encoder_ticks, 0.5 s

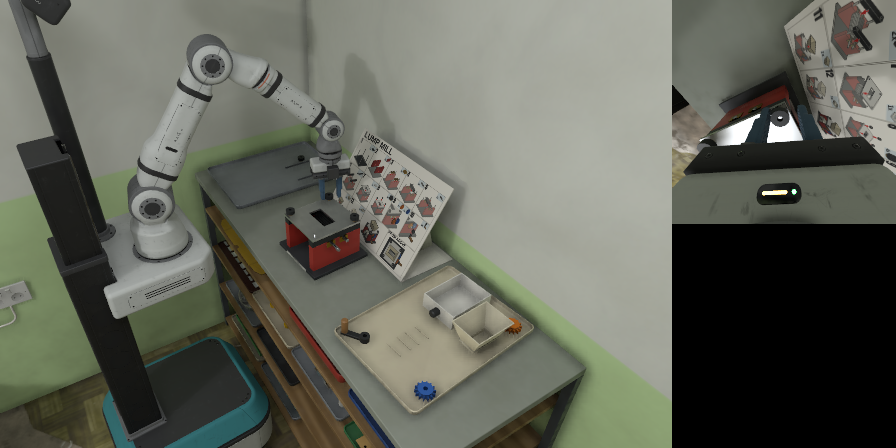R joints 15 25 107 -1 47 -84, 547 -129 143, 0 -1 -100, 94 -34 1, 39. Torso joints 493. Base. Camera -183 -1237 1018, 45 66 -60, 83 -56 0
2215,2335,3269,2039,2584,1088,39,493,0,0,2048

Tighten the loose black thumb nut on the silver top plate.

2220,2327,3280,2043,2583,626,38,493,0,0,2048
